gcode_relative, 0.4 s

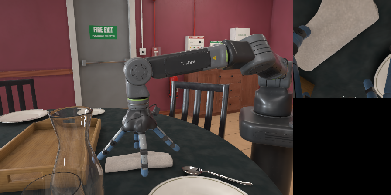R 417 521 53, 0 0 -100, -56 83 0, 144, tips 0 -80 147, 113 0 131, 0 80 147, -113 0 131. Camera 172 1019 347, 39 -90 -21, -92 -40 -2

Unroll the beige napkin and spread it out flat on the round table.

G91 G1 X10.8 Y-16.5 Z16.0 A0.0 B0.0 C26.5 S143.5
